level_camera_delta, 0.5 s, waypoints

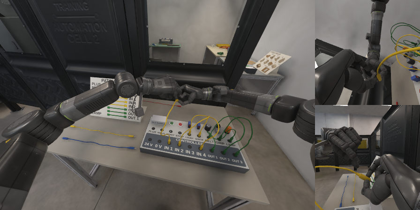R 91 305 432, -79 52 -32, -61 -59 53, 1, tips 18 34 106, 19 55 108, 7 45 63, -10 43 56, -22 42 51. L 76 256 405, 46 71 53, -87 49 9, 12, tips 15 -27 124, 15 -66 125, 6 -43 74, -10 -40 66, -21 -39 60. Base. Head 0 34. Camera 1384, 0 61 79, 100 0 0

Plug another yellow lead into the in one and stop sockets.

R500500500500500500499t503515492i504485488m500500501r500500500l500500500 L506514503500497503496t500495499i500504499m500500499l500500499 B500500500 E500500
